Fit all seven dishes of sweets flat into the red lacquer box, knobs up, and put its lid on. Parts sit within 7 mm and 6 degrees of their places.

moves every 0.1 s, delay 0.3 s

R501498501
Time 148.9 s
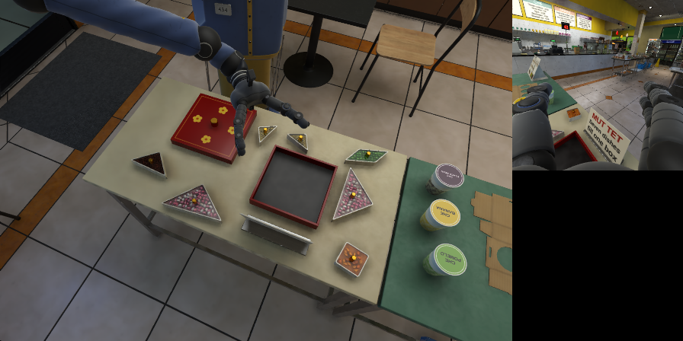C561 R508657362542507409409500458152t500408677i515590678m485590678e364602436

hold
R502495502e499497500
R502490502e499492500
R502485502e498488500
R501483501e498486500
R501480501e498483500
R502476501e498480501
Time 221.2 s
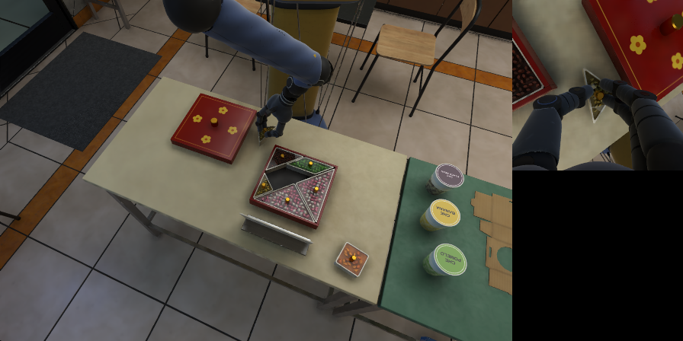C561 R508742429461592497445479581012t500481677i515512678m485519678e466592402

Rt500519492i500490494m500485495
Rt500514494i500494497m500488496
Ri500497499m500487496
Rt500512494m500486495
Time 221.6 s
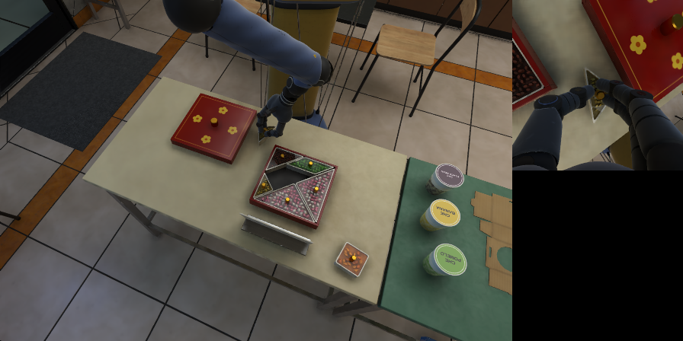C561 R508742429461592497445479581005t500485676i515504676m485520678e466592402

R501499501t500513494i500498499m500485495
R501498501t500514494
R501495501t500514493i500497498m500484494
R500491501501500501500t500510496i500500499m500487496
R500486501502500501500t500505498i500500501m500491497
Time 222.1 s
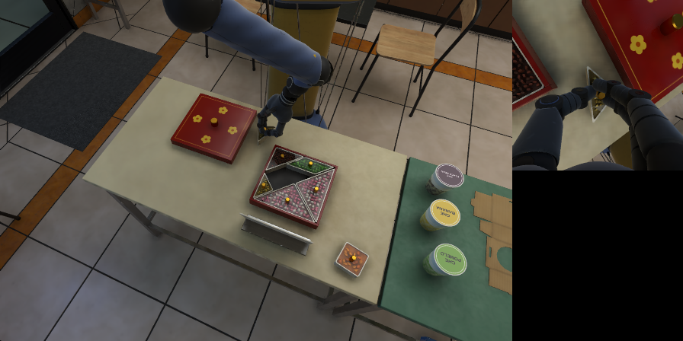C561 R508742429461592497445480581002t500486675i515500674m485520678e466592402

R501482500502500501500i500500501
R502480500502500501500t500507497
R501481501t500510496i500497499m500489496
R501484501502500500500t500512495i500495498m500487495e496486501
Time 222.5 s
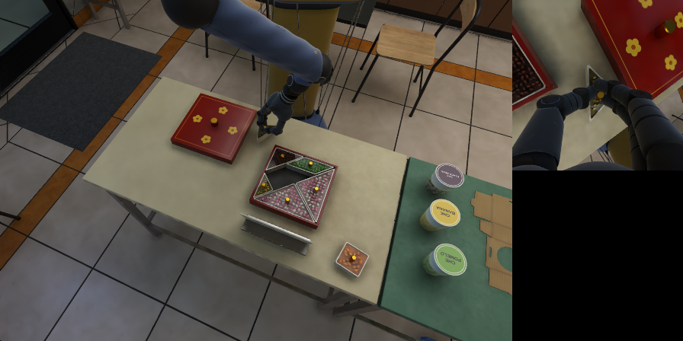C561 R508737429461592499445478581000t500489674i515502674m485517678e465590402

R501489501t500514493i500494497m500485494
Rt500514493i500493497m500484494
R501497501t500515493i500492497m500483494
Rt500516492m500482493
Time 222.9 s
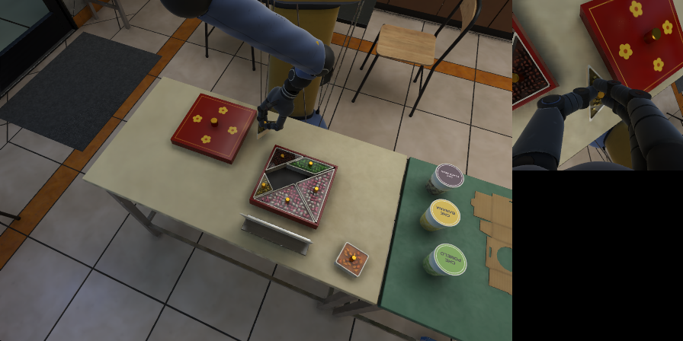C561 R508731429460592501445476580000t500489674i515501674m485517678e464583402

Rt500517492i500492496m500481493
R502498501t500518491i500491495
R502494500m500480492
R503489498500497500500t500518491
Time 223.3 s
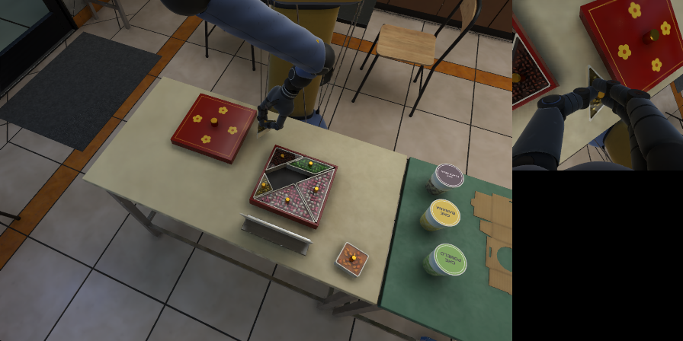C561 R508730429460592501445475580000t500490674i515500675m485517678e464582402

R505484494500492500500
R507481491500488501500
R510483488500484501500
R512489486500482500500
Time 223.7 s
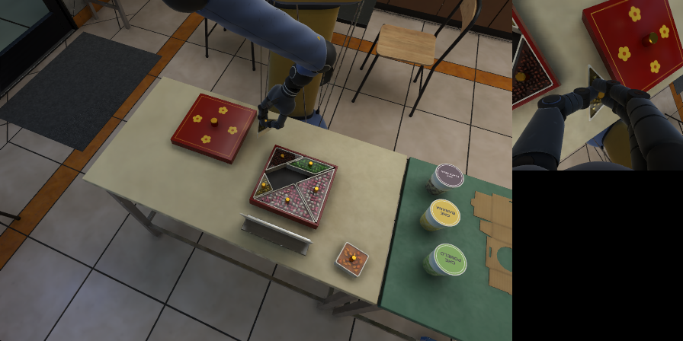C561 R509727428461592500443475578000t500490674i515500674m485517678e464580402

R511494486500481500500
R510497486500481500500e510494499
R511499486500481500500
R512498486500481500500
